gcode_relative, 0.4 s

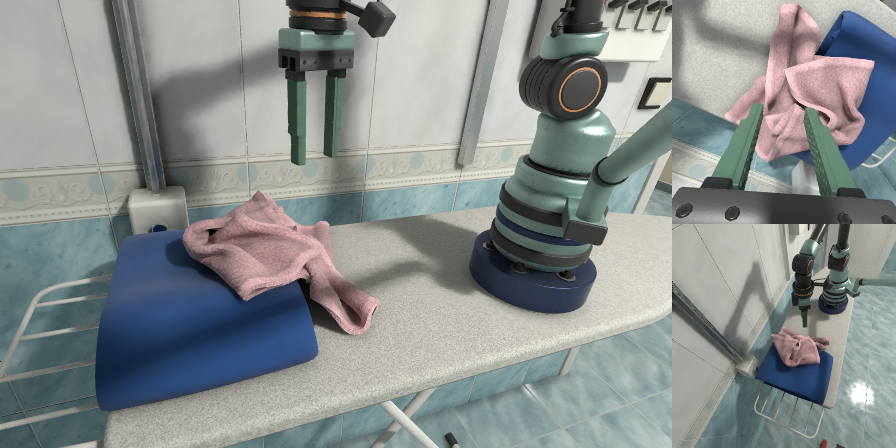R 294 181 1089, 0 0 -100, 37 93 0, 42. Camera 69 610 1244, 36 -81 -47, -90 -43 5

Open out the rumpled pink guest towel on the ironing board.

G91 G1 X26.3 Y-50.2 Z-38.5 A0.1 B0.1 C24.5 S38.2
